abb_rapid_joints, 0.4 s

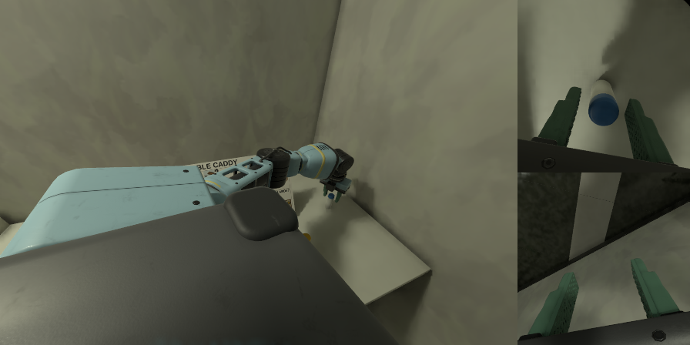R joints 49 108 -38 128 99 -83 51, 271 -474 265, 8 -4 -100, 42 91 -1, 55. L joints 82 36 -83 42 80 -70 -157, 618 435 70, 16 5 -99, 28 -96 0, 46. Torso joints 517. Base. Head 62 35. Camera 54 78 609, 39 72 -57, 88 -47 0
T_ROB_R: MoveAbsJ [49.2,107.9,-37.8,128.2,99.4,-82.9,51.3], vmax, fine, tool0;
T_ROB_R: g_MoveTo 54.6;
T_ROB_L: MoveAbsJ [82.3,36.5,-83.4,42.5,79.6,-70.1,-156.9], vmax, fine, tool0;
T_ROB_L: g_MoveTo 45.8;
Set_torso [516.7];
Set_base [0.0,0.0,0.0];
Set_head [61.9,35.0];

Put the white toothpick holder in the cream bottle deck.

T_ROB_R: MoveAbsJ [49.2,107.9,-37.9,128.1,99.4,-83.0,51.3], vmax, fine, tool0;
T_ROB_L: MoveAbsJ [82.1,37.0,-83.2,43.5,79.5,-69.7,-156.6], vmax, fine, tool0;
T_ROB_L: g_MoveTo 41.8;
Set_base [0.0,-0.1,0.0];
